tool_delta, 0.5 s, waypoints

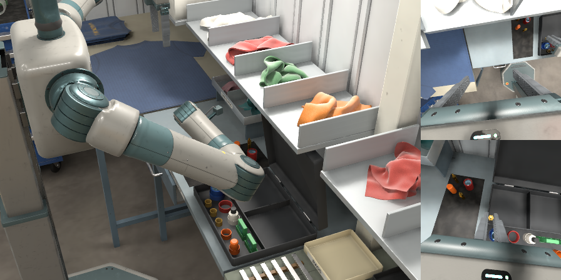R 33 1085 1392, 47 86 18, 36 0 -93, 15. L -193 775 1737, 0 100 0, 35 0 -94, 128. Base. Camera 1191, -1 58 82, 100 2 0

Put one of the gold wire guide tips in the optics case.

R411658461499499500495 L500500500 B500500500
